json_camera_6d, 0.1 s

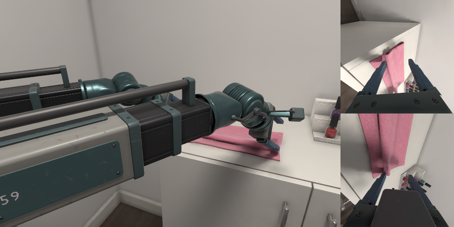R 291 56 623, 63 33 70, 25 -94 22, 64. L 44 17 726, 63 33 70, 25 -94 22, 64. Camera 1175, -3 -91 -41
{"right": {"position": [0.291, 0.056, 0.623], "rotation": [-0.734, -0.036, 0.678, 0.247, -0.945, 0.216], "gripper": 0.064}, "left": {"position": [0.044, 0.017, 0.726], "rotation": [-0.736, -0.036, 0.677, 0.246, -0.945, 0.217], "gripper": 0.064}}

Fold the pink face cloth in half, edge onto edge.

{"right": {"position": [0.290, 0.031, 0.612], "rotation": [-0.733, -0.036, 0.679, 0.244, -0.946, 0.214], "gripper": 0.064}, "left": {"position": [0.043, -0.007, 0.715], "rotation": [-0.736, -0.036, 0.676, 0.245, -0.945, 0.217], "gripper": 0.064}}
